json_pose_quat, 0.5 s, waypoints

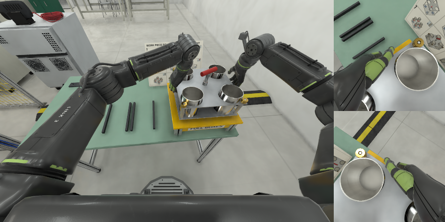R 604 -298 208, 18 60 -78, 24 -79 -56, 0, tips 64 96 80, 23 81 105, 4 84 111, -13 79 106, -32 69 91. L 584 -101 213, 29 -57 -77, -9 -82 57, 0, tips 64 -96 80, 23 -80 105, 5 -84 111, -13 -79 106, -31 -68 91. Base. Head 0 52. Camera 108 -8 587, 61 0 -79, 0 -100 -1
{"right": {"position": [0.604, -0.298, 0.208], "rotation": [0.309, -0.939, -0.088, -0.123], "gripper": 0.000, "thumb": [0.064, 0.096, 0.080], "index": [0.023, 0.081, 0.105], "middle": [0.004, 0.084, 0.111], "ring": [-0.013, 0.079, 0.106], "little": [-0.032, 0.069, 0.091]}, "left": {"position": [0.584, -0.101, 0.213], "rotation": [0.302, 0.941, 0.001, 0.152], "gripper": 0.000, "thumb": [0.064, -0.096, 0.080], "index": [0.023, -0.080, 0.105], "middle": [0.005, -0.084, 0.111], "ring": [-0.013, -0.079, 0.106], "little": [-0.031, -0.068, 0.091]}, "base": [0.000, 0.000, 0.000], "head": [-0.001, 0.902]}

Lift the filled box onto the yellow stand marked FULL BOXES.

{"right": {"position": [0.603, -0.301, 0.191], "rotation": [0.296, -0.944, -0.088, -0.118], "thumb": [0.065, 0.096, 0.080], "index": [0.023, 0.074, 0.102], "ring": [-0.013, 0.078, 0.106], "little": [-0.030, 0.063, 0.087]}, "left": {"position": [0.583, -0.104, 0.195], "rotation": [0.291, 0.945, 0.003, 0.146], "index": [0.024, -0.074, 0.102], "middle": [0.005, -0.085, 0.112], "ring": [-0.013, -0.078, 0.106], "little": [-0.030, -0.061, 0.086]}, "base": [0.000, 0.000, 0.001]}
